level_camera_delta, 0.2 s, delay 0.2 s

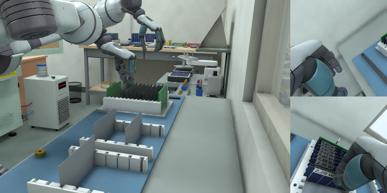R -69 234 1055, 13 99 -7, 88 -15 -46, 0, tips 21 50 153, 25 67 155, 9 55 79. L 30 125 1342, 0 100 0, -94 -1 34, 41, tips 22 -27 153, 30 -89 155, 6 -88 155. Base. Camera 351, 0 27 96, 100 -2 0

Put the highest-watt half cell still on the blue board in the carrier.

R501510498502500500500t500498500i500501500m500500500 L500500499500500500501t500501500i500500500m500499500 B500500500
